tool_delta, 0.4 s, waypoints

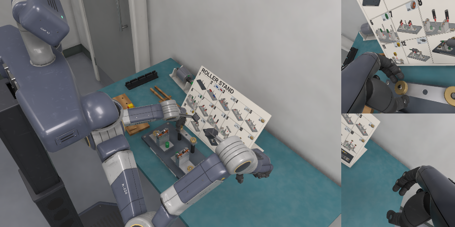R 225 762 494, 0 100 0, 79 0 61, 37, tips 15 21 124, 24 73 125, 6 73 125, -10 41 66, -22 39 60. L 42 1017 915, 1 100 0, -29 0 -96, 31, tips 15 -24 125, 24 -70 125, 6 -70 125, -10 -41 66, -21 -40 59. Base. Camera 1130, 0 71 70, 100 0 0

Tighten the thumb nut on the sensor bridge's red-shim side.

R500500500500500500501t500500500i500500500m501499500r500500500l500500500 L499502502501499499488t500497499i500508500m500507500r500500499l500501500 B500500500
